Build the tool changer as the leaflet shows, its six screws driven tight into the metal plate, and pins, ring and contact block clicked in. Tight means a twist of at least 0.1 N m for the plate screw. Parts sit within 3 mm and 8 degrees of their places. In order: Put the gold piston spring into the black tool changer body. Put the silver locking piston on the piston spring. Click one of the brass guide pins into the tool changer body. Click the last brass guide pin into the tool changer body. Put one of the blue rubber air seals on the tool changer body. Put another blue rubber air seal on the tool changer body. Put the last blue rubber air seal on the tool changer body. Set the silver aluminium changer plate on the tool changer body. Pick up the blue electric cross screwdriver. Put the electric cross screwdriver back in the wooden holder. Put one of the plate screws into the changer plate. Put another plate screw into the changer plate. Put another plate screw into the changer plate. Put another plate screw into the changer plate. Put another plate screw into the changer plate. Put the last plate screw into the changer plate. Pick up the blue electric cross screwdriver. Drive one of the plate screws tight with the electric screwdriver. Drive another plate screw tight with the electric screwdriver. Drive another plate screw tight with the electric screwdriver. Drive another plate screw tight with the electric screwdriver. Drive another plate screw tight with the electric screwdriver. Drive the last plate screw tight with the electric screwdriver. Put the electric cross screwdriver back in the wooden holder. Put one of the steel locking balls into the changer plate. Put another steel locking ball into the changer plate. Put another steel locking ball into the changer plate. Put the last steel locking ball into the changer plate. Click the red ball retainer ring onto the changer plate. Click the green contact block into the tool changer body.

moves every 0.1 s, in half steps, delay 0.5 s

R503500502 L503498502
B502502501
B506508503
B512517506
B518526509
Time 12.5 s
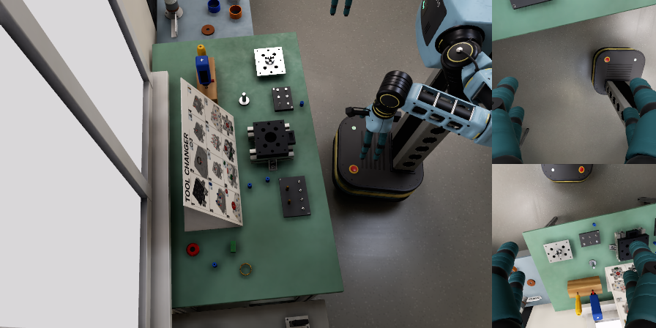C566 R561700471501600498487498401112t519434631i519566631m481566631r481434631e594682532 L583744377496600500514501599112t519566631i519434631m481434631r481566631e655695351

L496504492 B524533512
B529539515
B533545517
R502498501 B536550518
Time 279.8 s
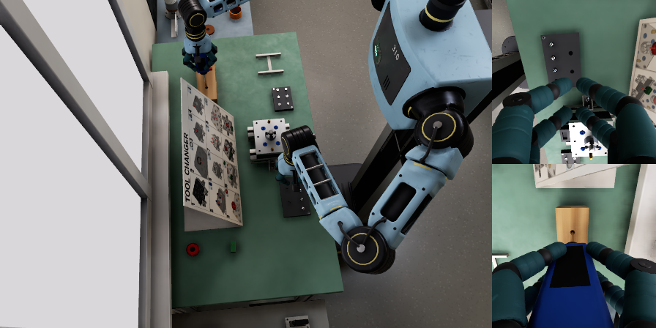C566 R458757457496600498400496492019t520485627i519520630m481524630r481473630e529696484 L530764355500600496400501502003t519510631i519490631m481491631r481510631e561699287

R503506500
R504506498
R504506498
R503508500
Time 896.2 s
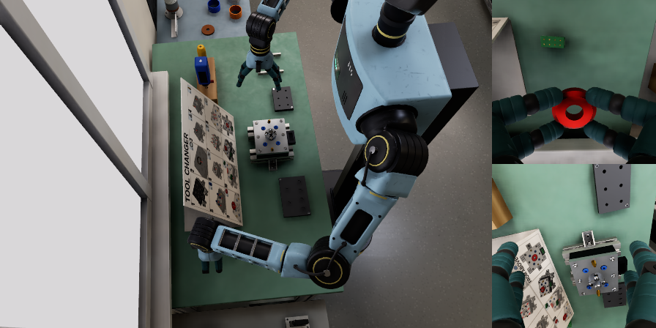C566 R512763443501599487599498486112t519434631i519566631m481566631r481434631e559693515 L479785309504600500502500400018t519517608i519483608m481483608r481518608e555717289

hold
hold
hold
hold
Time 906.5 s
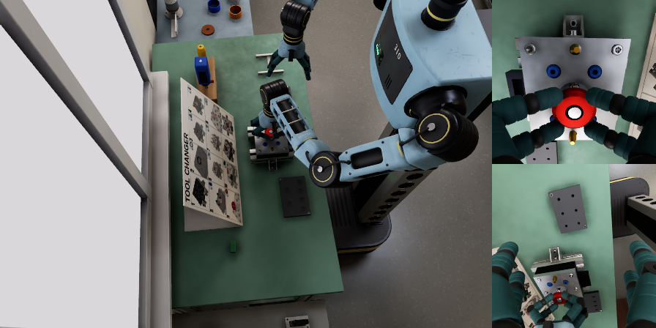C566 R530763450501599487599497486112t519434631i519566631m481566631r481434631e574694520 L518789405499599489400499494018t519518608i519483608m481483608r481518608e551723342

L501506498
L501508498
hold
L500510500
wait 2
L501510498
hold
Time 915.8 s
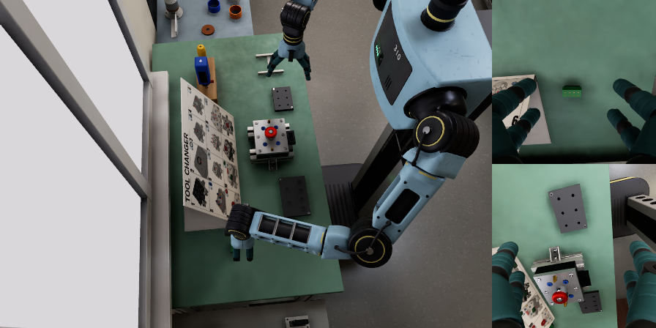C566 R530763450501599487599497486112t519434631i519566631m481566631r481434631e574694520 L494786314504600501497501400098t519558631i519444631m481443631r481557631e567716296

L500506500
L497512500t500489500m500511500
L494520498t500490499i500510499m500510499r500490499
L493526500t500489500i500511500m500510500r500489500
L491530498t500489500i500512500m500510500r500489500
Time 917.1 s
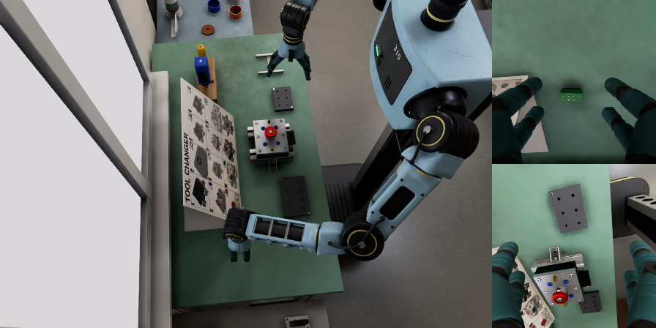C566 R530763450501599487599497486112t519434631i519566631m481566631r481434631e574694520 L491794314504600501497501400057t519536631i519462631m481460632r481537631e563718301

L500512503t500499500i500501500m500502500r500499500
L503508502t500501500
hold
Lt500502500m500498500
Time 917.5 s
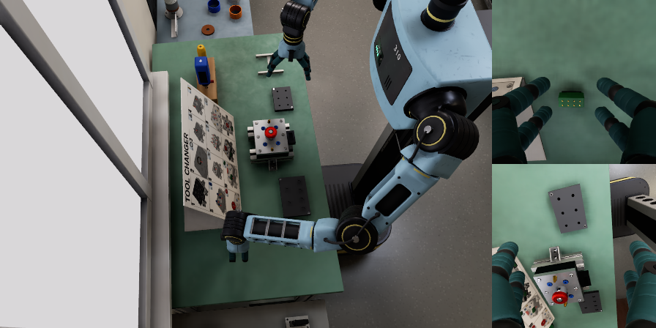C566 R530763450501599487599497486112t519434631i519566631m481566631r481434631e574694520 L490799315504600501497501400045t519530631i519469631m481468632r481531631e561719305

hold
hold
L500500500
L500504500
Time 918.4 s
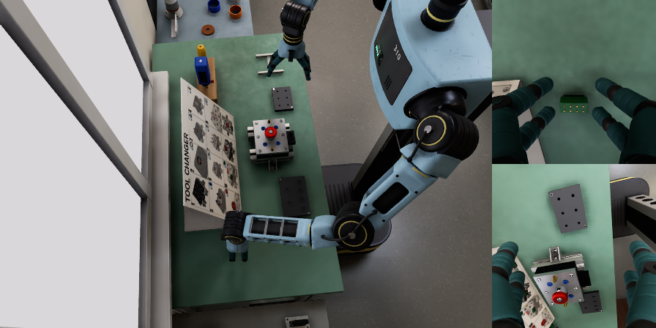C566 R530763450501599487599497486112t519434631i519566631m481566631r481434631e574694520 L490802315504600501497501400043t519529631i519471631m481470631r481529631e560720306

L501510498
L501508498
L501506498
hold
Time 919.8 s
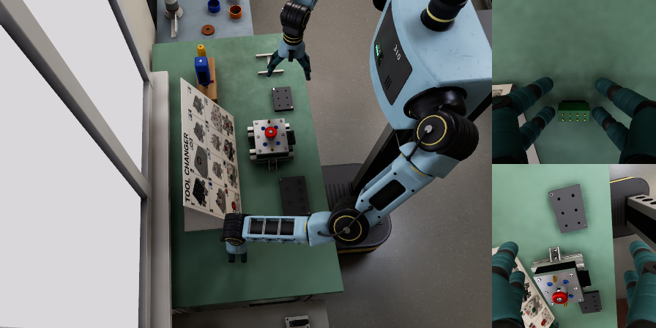C566 R530763450501599487599497486112t519434631i519566631m481566631r481434631e574694520 L489806315504600500497501400043t519529631i519471631m481470631r481529631e558720309

hold
Li500505500m500505500r500495500
Lt500495500i500505500m500505500r500495500
Lt500495500i500505500m500505500r500495500
Li500505500m500501500r500500499
Lt500495500i500505500m500500499r500500499
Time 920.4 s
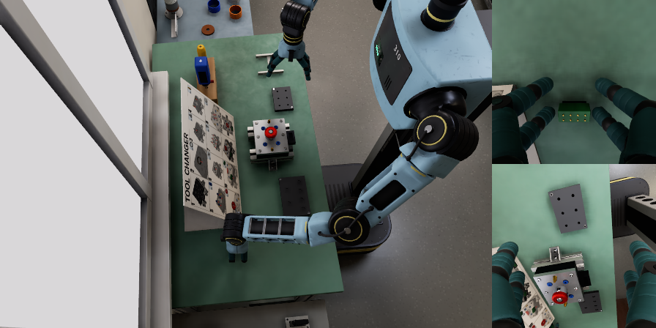C566 R530763450501599487599497486112t519434631i519566631m481566631r481434631e574694520 L490806315504600500497501400039t519527631i519472631m481472631r481528631e559720309

Lt500496500i500505500
Lt500496500i500505500
Lt500496500i500505500r500500501
Lt500496500i500505500m500500501r500501500
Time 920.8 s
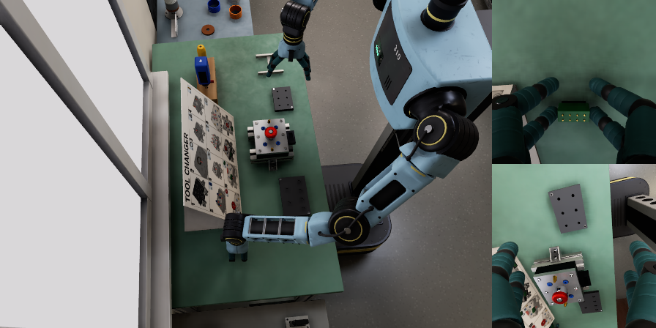C566 R530763450501599487599497486112t519434631i519566631m481566631r481434631e574694520 L490806315504600501497501400027t519521631i519478631m481475632r481524632e559720309

Lt500496500i500505500m500499500
Lt500496500i500505500
Lt500496500i500505500
Lt500496500i500505500
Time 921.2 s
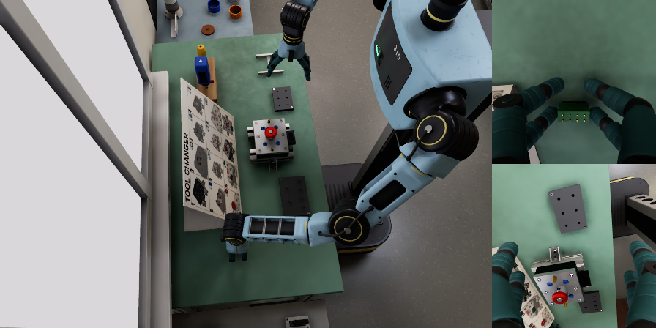C566 R530763450501599487599497486112t519434631i519566631m481566631r481434631e574694520 L490806315504600500497501400017t519517631i519484631m481474631r481525631e559720309

Lt500495500i500505500
Lt500495500i500505500
Lt500495500
Lt500495498i500509496m500510498r500490498
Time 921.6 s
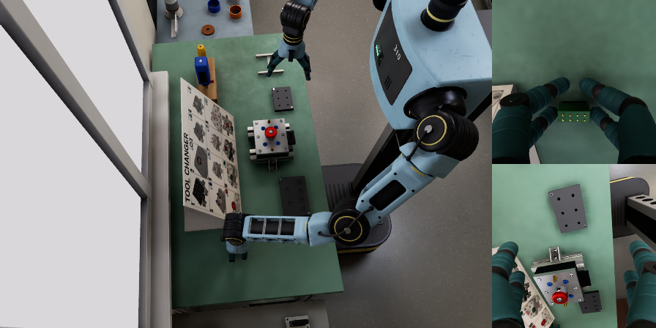C566 R530763450501599487599497486112t519434631i519566631m481566631r481434631e574694520 L490806315504600501497501400006t519512631i519489631m481474631r481526631e559720309

Lt500497499i500503499m500504500r500496500
Lm500501500r500499500
Lt500491496i500514493m500512497r500488497
Lt500483491i500526484m500525491r500475491
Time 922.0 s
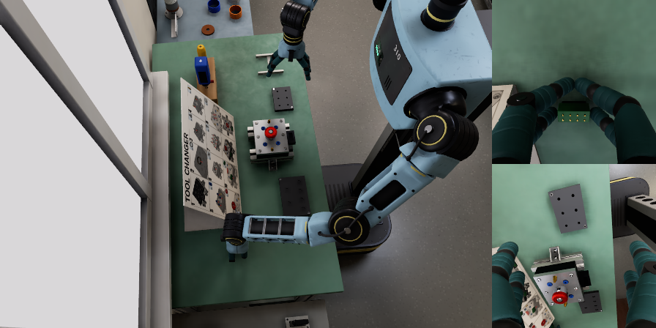C566 R530763450501599487599497486112t519434631i519566631m481566631r481434631e574694520 L490806315504600500497501400000t519507631i519493632m481474631r481526631e559720309

Lt500477486i500534476m500534484r500466484
Li500533476
hold
Lt500479487
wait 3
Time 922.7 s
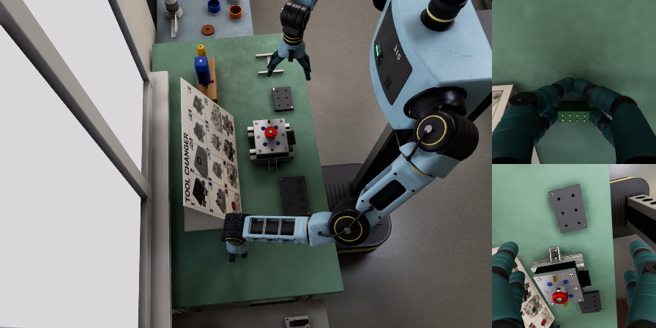C566 R530763450501599487599497486112t519434631i519566631m481566631r481434631e574694520 L490806315504600501497501400000t519504630i519495631m481477630r481523631e559720309

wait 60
L503490500
L506480499
L510462497
L517446498
L531440508
L546442522
L556450532
L561458538
L562464541e544502475
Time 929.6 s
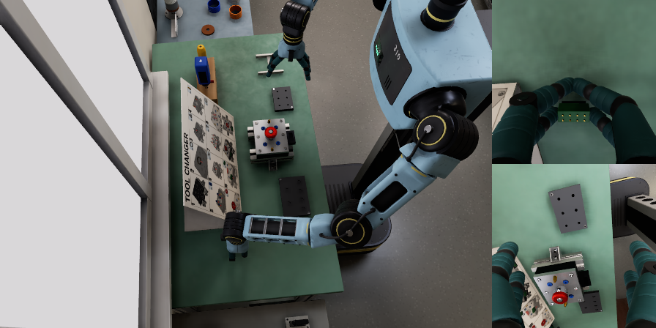C566 R530763450501599487599497486112t519434631i519566631m481566631r481434631e574694520 L490802315503600500497500400000t519504630i519495631m481477630r481523631e561720305

L562466544
L562468544501498498500
L564470545
L560474553501496498500
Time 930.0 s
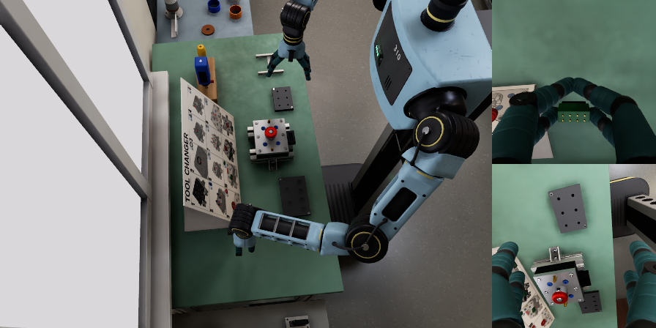C566 R530763450501599487599497486112t519434631i519566631m481566631r481434631e574694520 L498793319503600500497500400000t519504630i519495631m481477630r481523631e570719297

L557478558
L549482564
L544488568501498498500
L540492573501498498500
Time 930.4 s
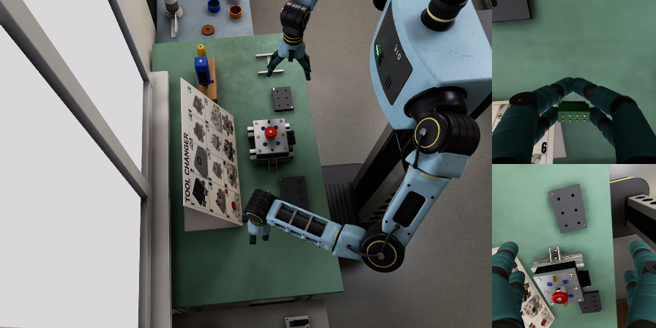C566 R530763450501599487599497486112t519434631i519566631m481566631r481434631e574694520 L508787326503600500498500400000t519504630i519495631m481477630r481523631e577719293

L538494576501496498500
L534496578
L531498578
L530498577501498498500
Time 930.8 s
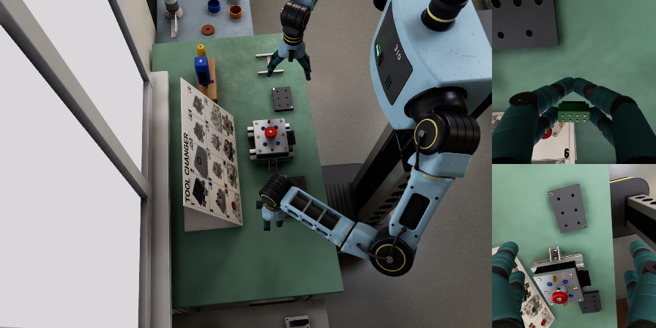C566 R530763450501599487599497486112t519434631i519566631m481566631r481434631e574694520 L517783336503600500499500400000t519504630i519495631m481477630r481523631e580720293

L530498577
L531496578500496500500
L531496578
L532496577
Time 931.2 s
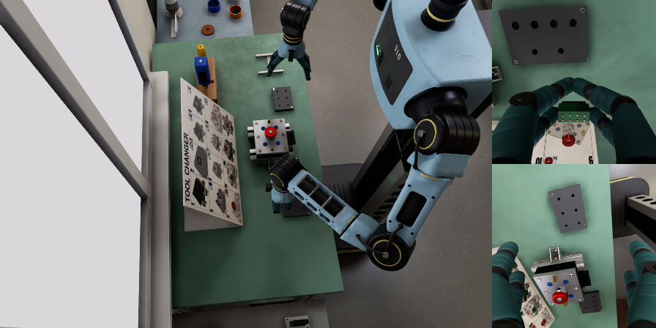C566 R530763450501599487599497486112t519434631i519566631m481566631r481434631e574694520 L524782350503600500501500400000t519504630i519495631m481477630r481523631e580724298

L534496575502498501500
L534498575
L533498572500496500500
L532500574
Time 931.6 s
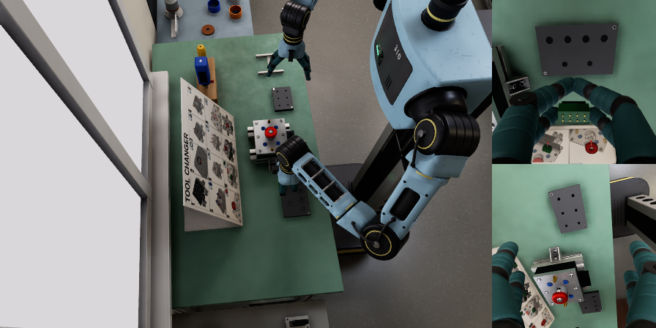C566 R530763450501599487599497486112t519434631i519566631m481566631r481434631e574694520 L529782363504600500503500400000t519504630i519495631m481477630r481523631e578729305

L528498573
L524500575
L520502577503500500500
L514506578
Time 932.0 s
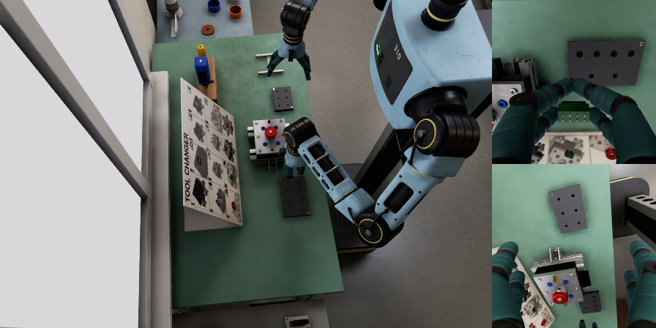C566 R530763450501599487599497486112t519434631i519566631m481566631r481434631e574694520 L534782377503600501504500400000t519504630i519495631m481477630r481523631e578733313

L507510578
L500516573
L498520563
L500526547
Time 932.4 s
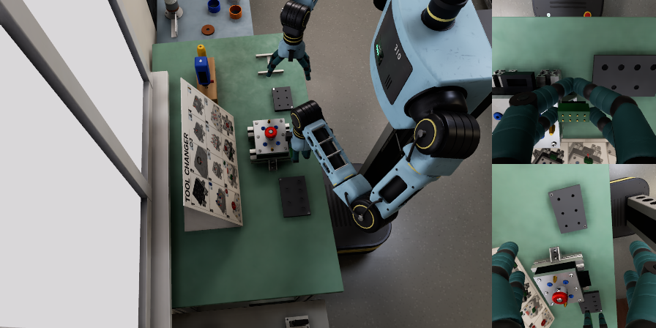C566 R530763450501599487599497486112t519434631i519566631m481566631r481434631e574694520 L538782390504600500505500400000t519504630i519495631m481477630r481523631e576736324

L499528532
L501524516
L501518506
hold
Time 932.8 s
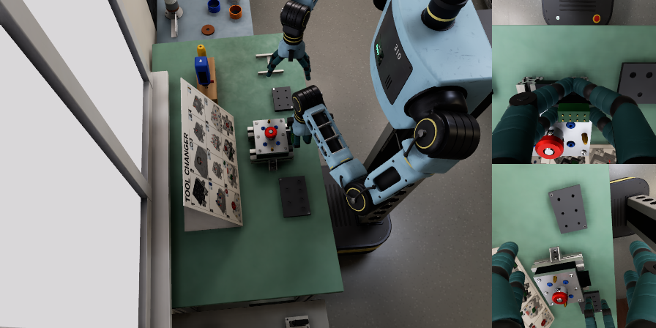C566 R530763450501599487599497486112t519434631i519566631m481566631r481434631e574694520 L539784404504600500505500400000t519504630i519495631m481477630r481523631e573737335

L501504498
hold
hold
hold
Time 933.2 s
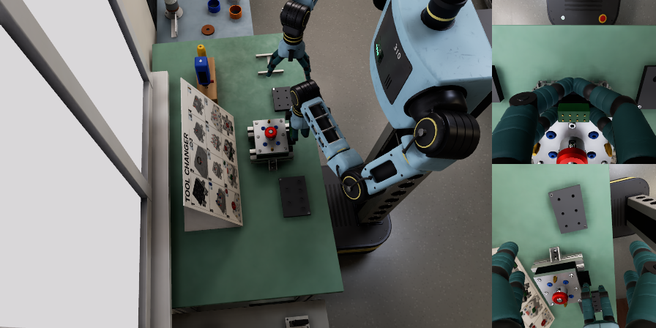C566 R530763450501599487599497486112t519434631i519566631m481566631r481434631e574694520 L539789409504600501505500400000t519504630i519495631m481477630r481523631e573737339

hold
hold
L502498497
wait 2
L502500497
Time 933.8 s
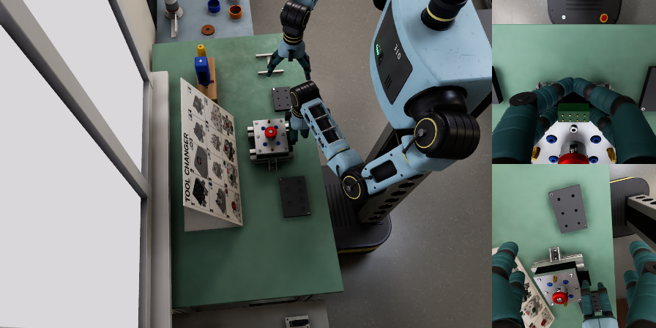C566 R530763450501599487599497486112t519434631i519566631m481566631r481434631e574694520 L539790409504600501505501400000t519504630i519495631m481477630r481523631e573737339

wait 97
L503500500
L503502500
L502506501
L500506500
L500506500
L500506500
hold
L501502498
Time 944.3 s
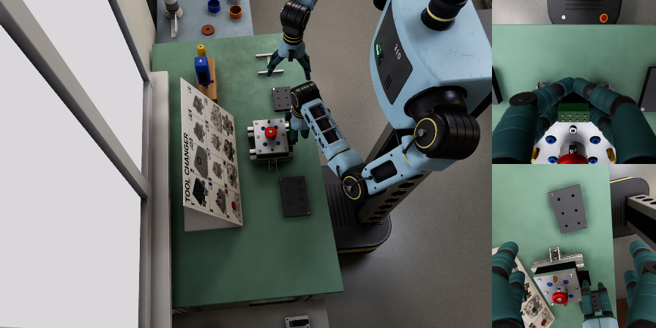C566 R530763450501599487599497486112t519434631i519566631m481566631r481434631e574694520 L539790409504600501505501400000t519504630i519495631m481477630r481523631e573737339

hold
hold
hold
hold
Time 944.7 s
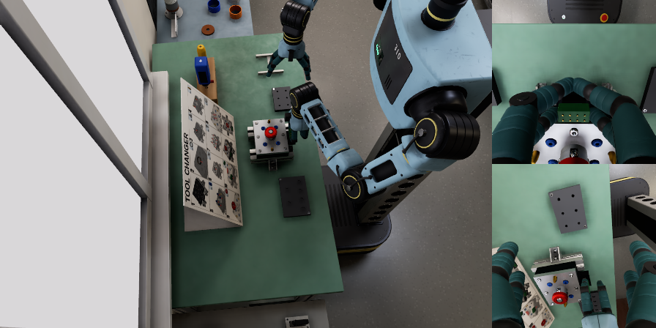C566 R530763450501599487599497486112t519434631i519566631m481566631r481434631e574694520 L538791409504600501505501400000t519504630i519495631m481477630r481523631e573737339

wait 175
L504500498
hold
L505500496
hold
L504502495
hold
L502502497
L503502500
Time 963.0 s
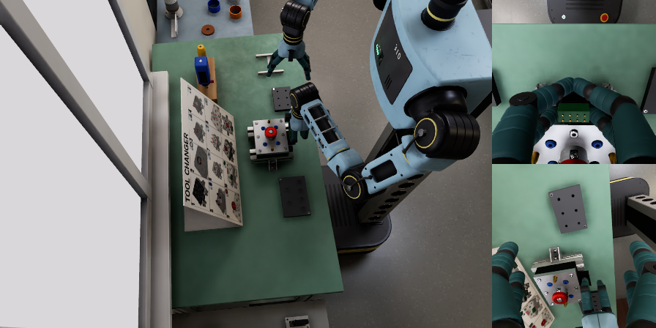C566 R530763450501599487599497486112t519434631i519566631m481566631r481434631e574694520 L539792409504600501505501400000t519504630i519495631m481477630r481523631e573737339

L503504500
L503504500
L503504500
L503504500
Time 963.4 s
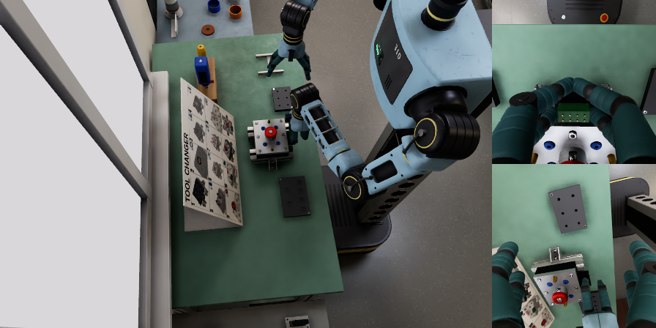C566 R530763450501599487599497486112t519434631i519566631m481566631r481434631e574694520 L539792409504600501505501400000t519504630i519495631m481477630r481523631e574737339

L503504500
hold
L504504498
hold
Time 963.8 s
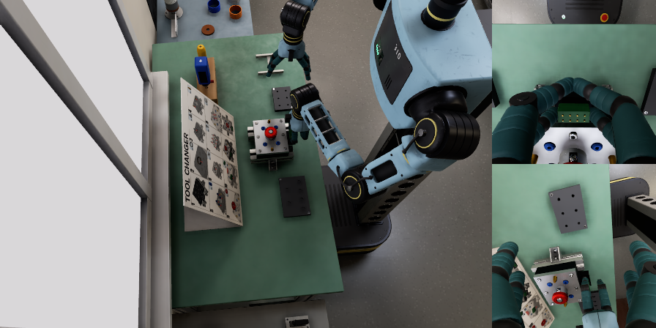C566 R530763450501599487599497486112t519434631i519566631m481566631r481434631e574694520 L539793409504600501505501400000t519504630i519495631m481477630r481523631e574737339

L504504498
L501504498
L501504498
L501504498
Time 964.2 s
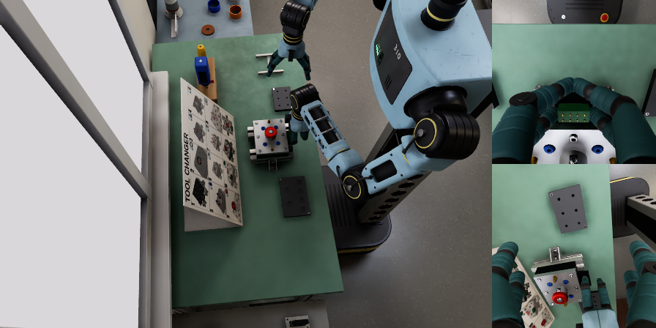C566 R530763450501599487599497486112t519434631i519566631m481566631r481434631e574694520 L539793409504600501505501400000t519504630i519495631m481477630r481523631e574737339

hold
hold
hold
hold
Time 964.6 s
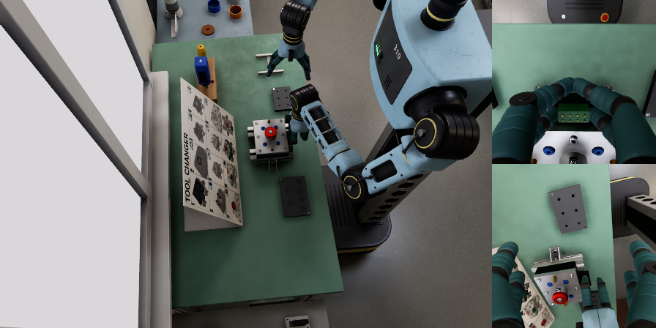C566 R530763450501599487599497486112t519434631i519566631m481566631r481434631e574694520 L539794409504600501505501400000t519504630i519495631m481477630r481523631e574737339

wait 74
L503504500
L503506500
hold
L504508498
hold
hold
hold
hold
hold
hold
L502506497
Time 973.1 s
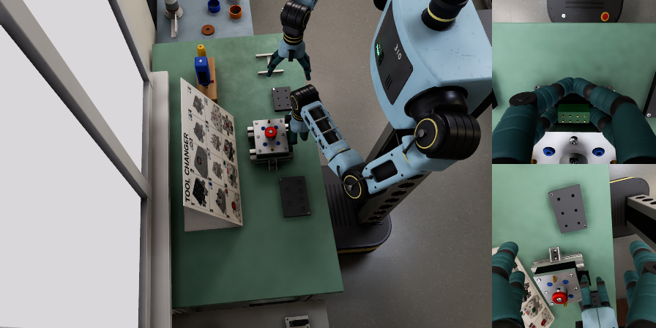C566 R530763450501599487599497486112t519434631i519566631m481566631r481434631e574694520 L539794409503600501505501400000t519504630i519495631m481477630r481523630e574737339

hold
L502504497
L502502497
L501500498
hold
L501498498
L502496497
hold
L504496498
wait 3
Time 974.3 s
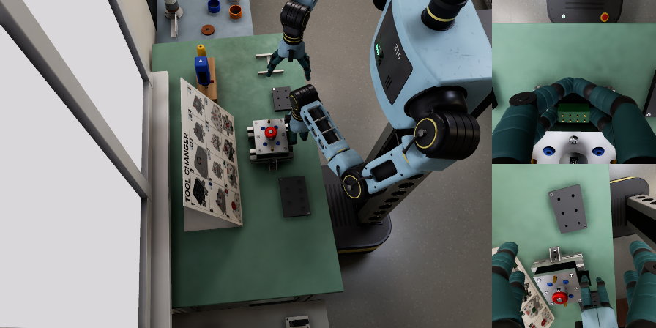C566 R530763450501599487599497486112t519434631i519566631m481566631r481434631e574694520 L539794409504600501505501400000t519504630i519495631m481477630r481523630e574737339

hold
hold
hold
hold
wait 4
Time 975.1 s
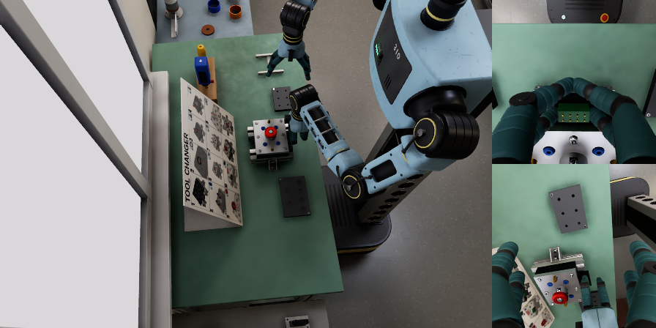C566 R530763450501599487599497486112t519434631i519566631m481566631r481434631e574694520 L539794409504600501505501400000t519504630i519495631m481477630r481523630e574737339

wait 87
L504498498
hold
hold
hold
Lt500480488i500532477m500532485r500468485
Lt500493494i500518488m500521492r500479492
Lt500516501i500490499m500501499r500499499
Lt500527501i500471500m500489500r500512500
Li500469502m500487501r500514501
Lt500519501i500476501m500487501r500514501
L501500498t500509500m500493501r500506501
Lm500498500r500501500
hold
hold
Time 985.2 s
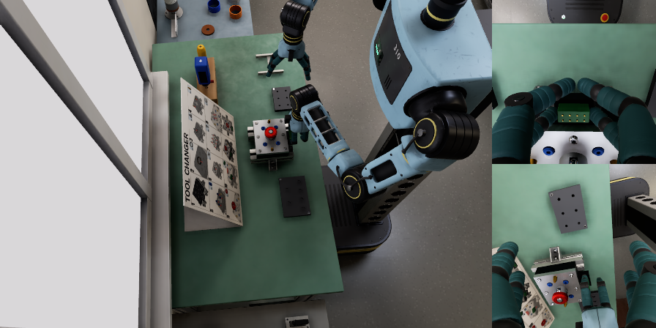C566 R530763450501599487599497486112t519434631i519566631m481566631r481434631e574694520 L539794409504600501505501400024t519522631i519482631m481473630r481527630e574737339

Lm500501500
hold
hold
L502488497t500507500i500493500m500493500r500507500
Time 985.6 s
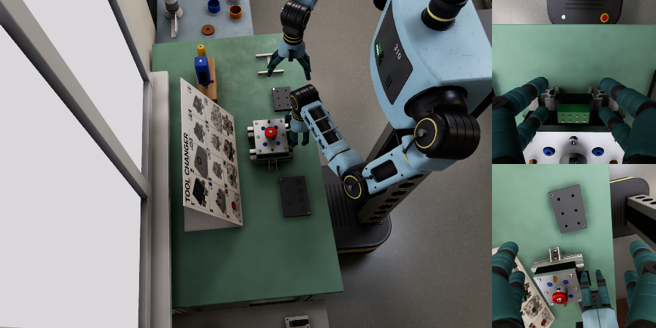C566 R530763450501599487599497486112t519434631i519566631m481566631r481434631e574694520 L539794409504600501505501400054t519535631i519465631m481464631r481536631e574737339

L502474497t500519500i500481500m500481500r500519500
L502450497t500530500i500470500m500470500r500530500
L504430495
L505416486t500513499r500515499e476490482
L509412474
L512422451e481488456
L516434429
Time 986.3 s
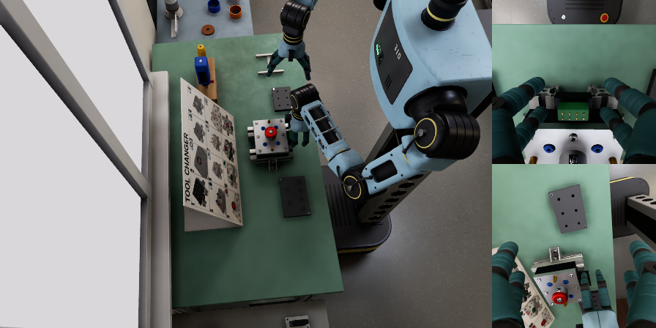C566 R530763450501599487599497486112t519434631i519566631m481566631r481434631e574694520 L539791409504600501505501400076t519547632i519455632m481454632r481546632e573737339

L517446413
L521454406
L523460405
L523462405
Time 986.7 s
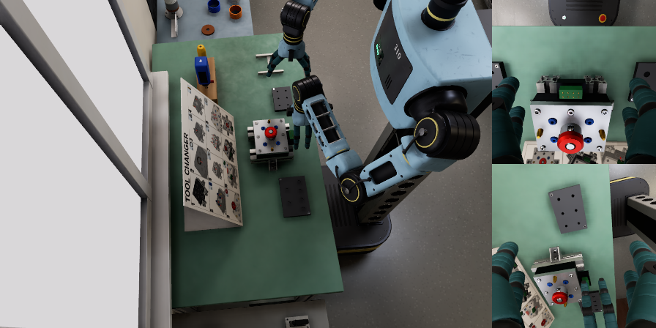C566 R530763450501599487599497486112t519434631i519566631m481566631r481434631e574694520 L540777407503600502505502400112t518566631i519434631m481434631r481565631e570735334

L523466410
L521470416
L517474428
L513478440
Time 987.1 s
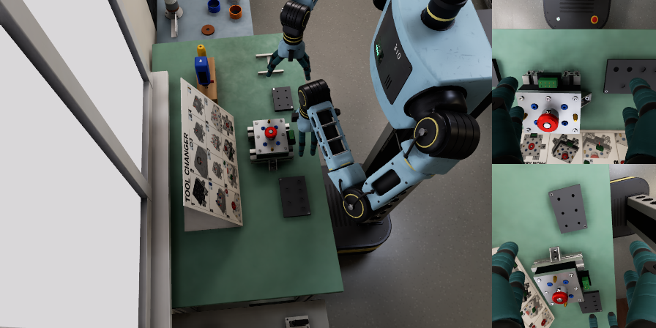C566 R530763450501599487599497486112t519434631i519566631m481566631r481434631e574694520 L543767390503600502505502400112t518566631i519434631m481434631r481565631e573734321

L510484457
L509490472
L506494485
hold
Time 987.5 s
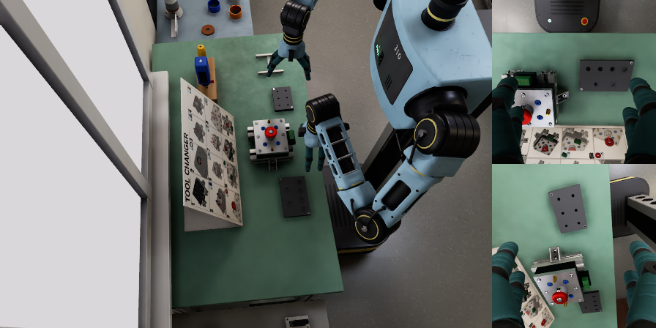C566 R530763450501599487599497486112t519434631i519566631m481566631r481434631e574694520 L546762377503600502505502400112t518566631i519434631m481434631r481565631e578731308

hold
L501500498
hold
hold
